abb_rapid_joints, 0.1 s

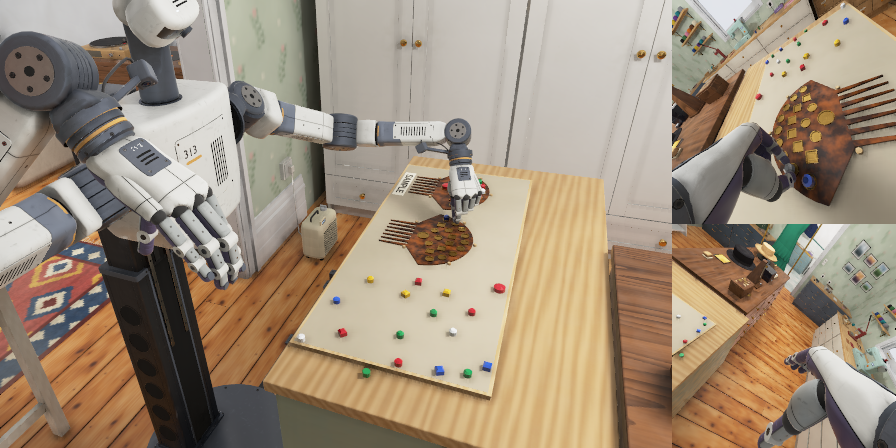R joints 121 83 -70 113 -85 103 -149, 400 -400 442, 0 0 -100, 100 0 0, 96, tips 15 -12 123, 21 106 124, 4 106 125, -13 107 122, -28 104 102. L joints 39 55 -26 64 94 -83 -74, 555 460 39, 0 0 -100, -43 91 0, 4, tips 15 -34 124, 16 -59 125, 7 -45 62, -10 -43 56, -22 -41 51. Torso joints 722. Base. Camera 738 -768 759, -34 78 -52, 92 38 -4
T_ROB_R: MoveAbsJ [120.8,82.5,-69.7,113.4,-85.0,103.4,-148.6], vmax, fine, tool0;
T_ROB_R: g_MoveTo 96.0;
T_ROB_R: Set_thumb [15.0,-12.0,123.1];
T_ROB_R: Set_index [21.1,105.6,124.2];
T_ROB_R: Set_middle [3.9,106.3,125.3];
T_ROB_R: Set_ring [-12.5,106.7,121.6];
T_ROB_R: Set_little [-28.1,104.4,102.2];
T_ROB_L: MoveAbsJ [38.7,55.1,-25.8,63.7,93.8,-82.6,-74.3], vmax, fine, tool0;
T_ROB_L: g_MoveTo 3.6;
T_ROB_L: Set_thumb [15.0,-33.6,123.9];
T_ROB_L: Set_index [15.7,-59.1,124.9];
T_ROB_L: Set_middle [6.9,-45.3,62.1];
T_ROB_L: Set_ring [-10.4,-42.6,56.1];
T_ROB_L: Set_little [-21.8,-41.4,51.2];
Set_torso [722.1];
Set_base [0.0,0.0,0.0];

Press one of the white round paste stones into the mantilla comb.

T_ROB_L: MoveAbsJ [38.2,55.1,-25.7,63.6,93.8,-82.2,-74.6], vmax, fine, tool0;
T_ROB_L: g_MoveTo 0.0;
T_ROB_L: Set_thumb [17.4,-46.7,119.8];
T_ROB_L: Set_index [17.6,-46.5,120.4];
T_ROB_L: Set_ring [-10.2,-42.5,56.2];
T_ROB_L: Set_little [-21.1,-40.6,51.9];
Set_base [0.0,-0.1,0.0];
